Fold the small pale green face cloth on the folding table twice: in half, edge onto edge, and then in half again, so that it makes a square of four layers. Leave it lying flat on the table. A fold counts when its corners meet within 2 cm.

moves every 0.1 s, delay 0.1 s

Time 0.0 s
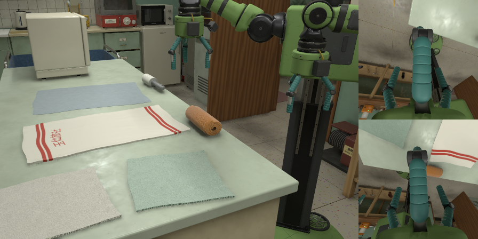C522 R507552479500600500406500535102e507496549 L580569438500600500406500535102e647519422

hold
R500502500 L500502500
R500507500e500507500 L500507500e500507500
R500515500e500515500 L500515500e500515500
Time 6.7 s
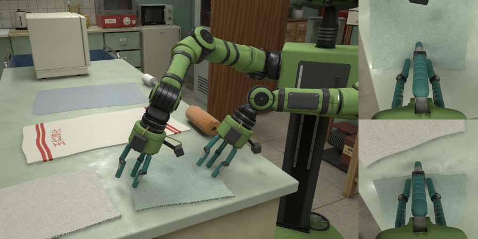C522 R468611421459591491437479575039e514538489 L520610433444582487441471576038e622564437

R502504500500500500490 L502503499500500500490
R502504500500500500490 L502504500500500500490
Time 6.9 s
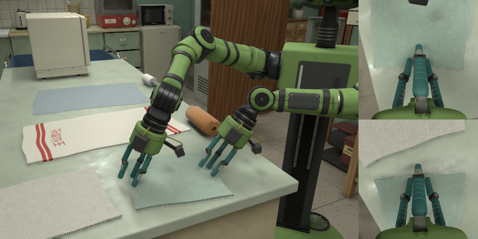C522 R469611421458590490437479575032e514538489 L521610433444582487441471576031e622564437

R502504501500500500490 L501503500500500500490
R502504501500500500490 L501504500500499499490
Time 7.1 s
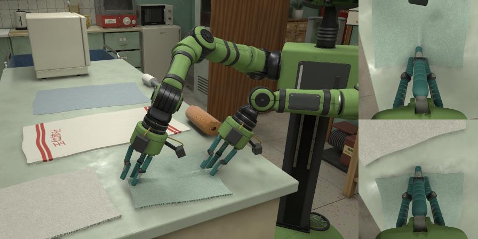C522 R469611421458590490437479575021e514537489 L521611433444582487441471576021e623564436

R502504501500500500492 L501503499500499499492
R502503500500500499493 L501503500500500499493
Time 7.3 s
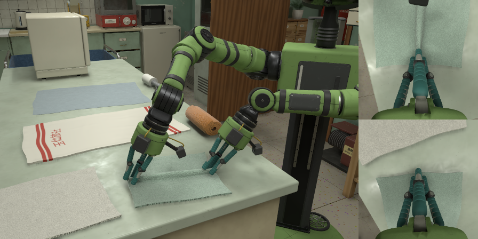C522 R469612421458590490437479575014e514537489 L521611433444582487441471576014e623564436

L500502500500500500495
L500502500500500500495
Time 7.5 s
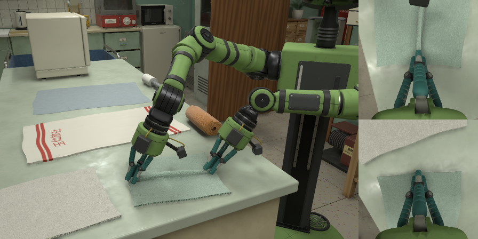C522 R470612421458590490437479575007e514537489 L521611433444582487441472575007e623564436

L500501499
hold
hold
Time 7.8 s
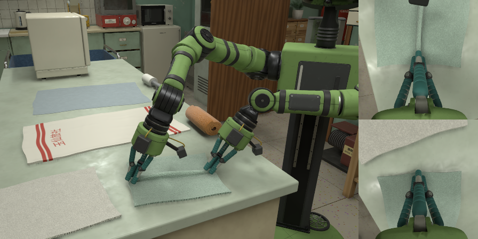C522 R470612421459591490437479575007e514537489 L521611433444582487441471575006e623564436

R502491500499501500500 L502489499499501500500
R505478499497502500500 L505476497497502499500
R512463497495503499500 L513460494495503499500
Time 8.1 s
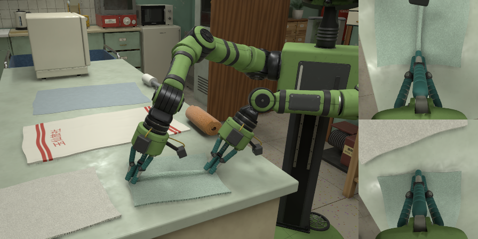C522 R470612421459591490437479575007e514537490 L522611433444582487441472575006e623564436

R521452496493504499500e500477517 L523451491493504499500
R531450494492504498500e501476517 L533449488492504499500
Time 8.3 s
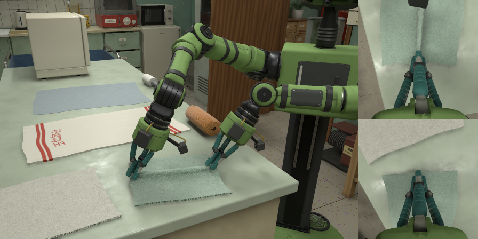C522 R471607421459590489438481576007e514534491 L523606432444582486442474577006e625561435

R538452491492504499500e502479516 L540452483492504498500
R543457488492504499500e504482511 L544457480492504498500
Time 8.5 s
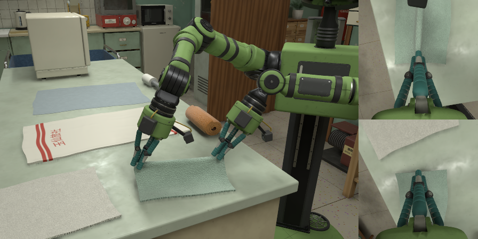C522 R474601420459590487439484578007e514530494 L526599431444582484443476579006e629556432

R546462486492504499500e505487506 L547463476492504498500
R547470481492504498500e507491498 L548471471492504498500
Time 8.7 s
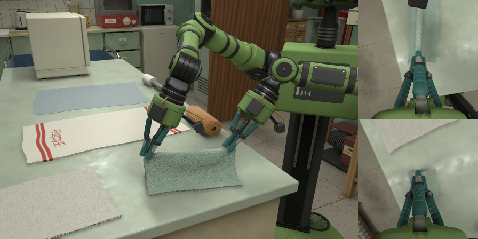C522 R482591418459590482441489580007e515526497 L534590427445581481445482581006e635551428

R545478479491504498500e508493494 L546480471491504498500
R530491494489503498500 L531492489489503498500
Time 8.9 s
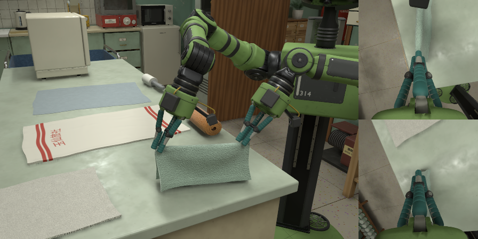C522 R490585416460589479443493582007e516525497 L542584423445581478447486583006e642548425

R514503516488502498500 L515503513487502498500
R499513539486501498500 L500513538485501498500
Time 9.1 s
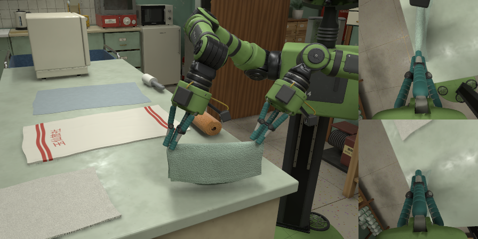C522 R497583413460588475445498583007e517524497 L549582419445580475448491585006e649547423

R493519553485500498500 L493518552485500498500
R493523558487500498500 L492522558487500498500
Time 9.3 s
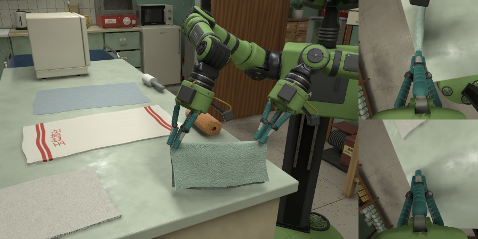C522 R497584417460586469445504584007e513523504 L550583423445578470449498586006e648545423

R495525558489499498500 L494524558490500498500
R496529556 L494528556494500499500
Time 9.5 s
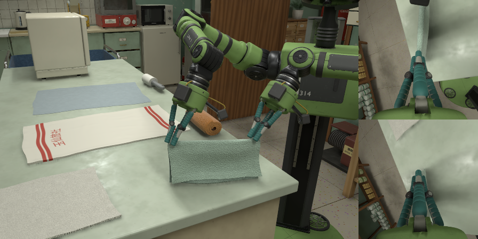C522 R496587427461584462446512583007e507526517 L548587433446576463449506586006e644544425

R495533554 L494532555
R495536550 L494535551
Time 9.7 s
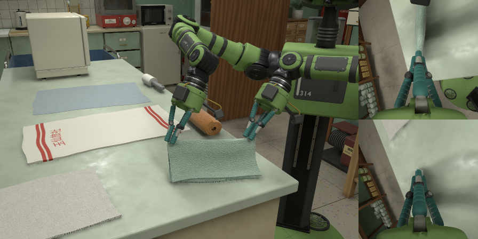C522 R495592436462582457445517582007e503532528 L548591442447574460449510586006e638544428

R496538544 L495537545
R497536536 L496535537
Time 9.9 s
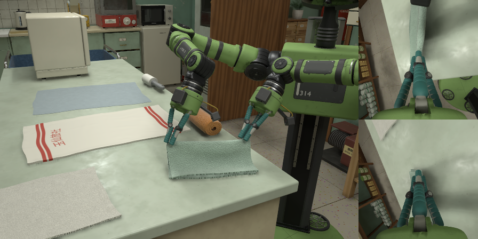C522 R494597445462582457445518582007e501540537 L547597451447574459449511585006e632546431

R498532528 L497531529
R498522518 L499521518
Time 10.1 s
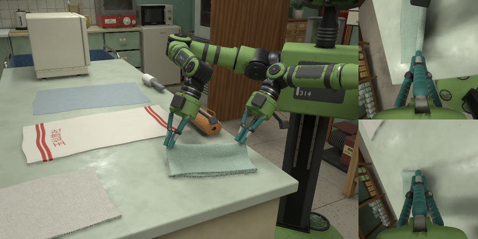C522 R494602450462582457445518582007e500550544 L546601456447574459449511585006e627548434

hold
hold
